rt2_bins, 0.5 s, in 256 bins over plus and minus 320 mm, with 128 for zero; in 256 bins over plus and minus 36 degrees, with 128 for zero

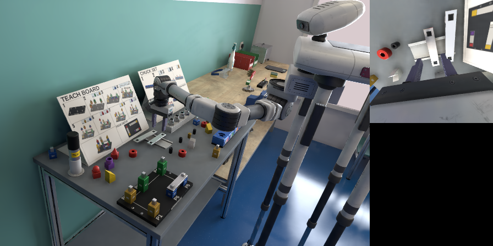R 745 157 967, 0 0 -100, 99 -15 0, 46. Base. Camera 304 1162 1579, 26 -85 -47, -93 -35 12

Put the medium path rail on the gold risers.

0 130 128 105 128 128 126 148 128 128 128
